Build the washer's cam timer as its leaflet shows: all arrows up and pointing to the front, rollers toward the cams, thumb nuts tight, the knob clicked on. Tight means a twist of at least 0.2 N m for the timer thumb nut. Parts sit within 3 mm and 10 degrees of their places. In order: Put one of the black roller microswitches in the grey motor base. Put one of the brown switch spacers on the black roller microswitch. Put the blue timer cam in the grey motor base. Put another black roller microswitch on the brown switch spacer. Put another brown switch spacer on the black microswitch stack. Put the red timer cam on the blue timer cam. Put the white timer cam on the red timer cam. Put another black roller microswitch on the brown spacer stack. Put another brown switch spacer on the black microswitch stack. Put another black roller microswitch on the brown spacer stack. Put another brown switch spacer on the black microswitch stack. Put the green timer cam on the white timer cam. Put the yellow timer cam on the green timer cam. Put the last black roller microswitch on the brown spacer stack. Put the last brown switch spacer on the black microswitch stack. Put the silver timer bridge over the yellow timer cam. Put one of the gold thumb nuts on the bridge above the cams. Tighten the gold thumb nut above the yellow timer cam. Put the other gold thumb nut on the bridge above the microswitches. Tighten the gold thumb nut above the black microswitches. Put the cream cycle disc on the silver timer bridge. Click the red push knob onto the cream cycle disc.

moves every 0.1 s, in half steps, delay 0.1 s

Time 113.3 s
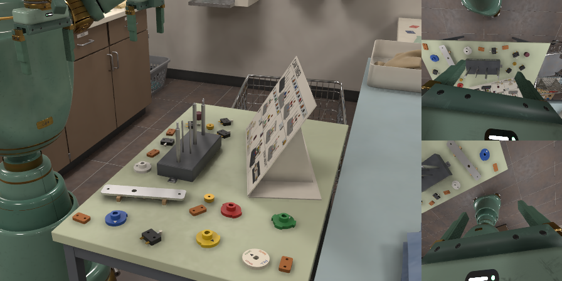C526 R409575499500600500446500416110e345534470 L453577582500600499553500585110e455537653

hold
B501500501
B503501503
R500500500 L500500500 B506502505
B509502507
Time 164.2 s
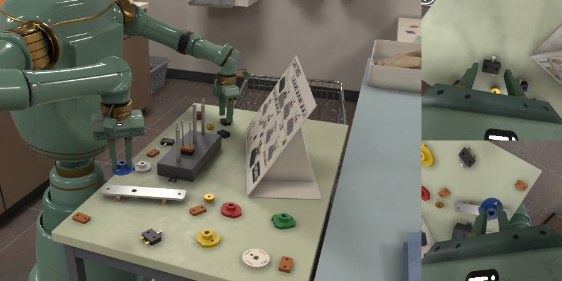C526 R448630488500600500402500478023e391569444 L513659622499600500535500406058e474606683

R531454561500538500500
R533458562500538500500
R536458562501536499500
R535462565501536499500
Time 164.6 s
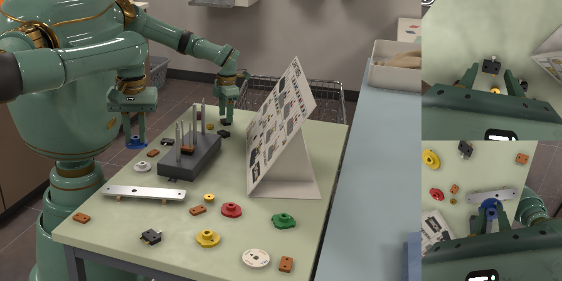C526 R455620501500600499400500507023e407562447 L513659622499600500535500406058e474606683

R535466568501538499500
R535474568500536500500
R538482568500536500500
R537488569501536499500
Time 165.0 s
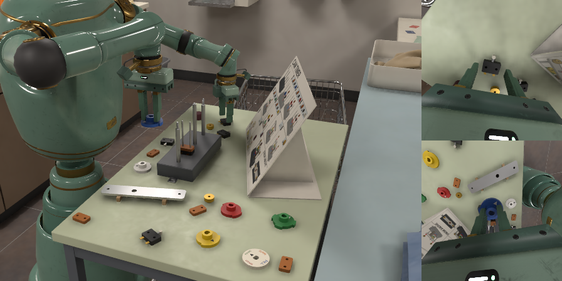C526 R463613515500600499406500534023e424558455 L513659622499600500535500406058e474606683

R535490571501538499500
R535492568501538499500
R537494569501536499500
R535498571501536499500
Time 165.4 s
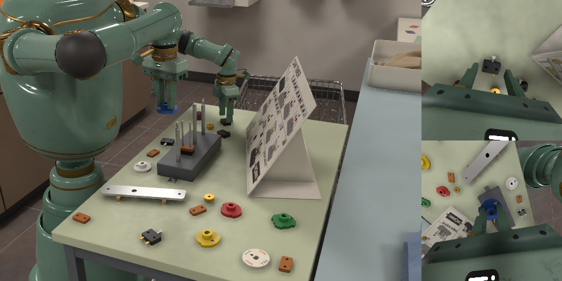C526 R471610531500600500419500559023e439558466 L513659622499600500535500406058e474606683

R534502572501536499500
R535504571500536497500
R537504569499536499500
R536506562501536499500
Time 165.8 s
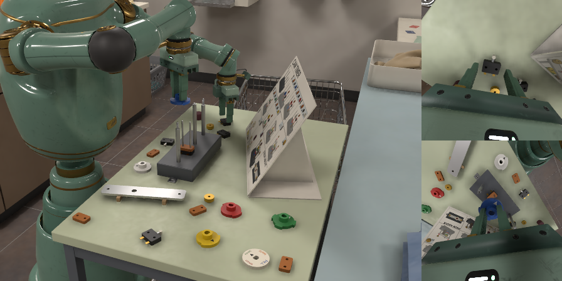C526 R479611546500600500438500579023e451559480 L513659622499600500535500406058e474606683

R530508554501534499500
R524512543501528499500
R517514536500520497500
R512518525499514499500
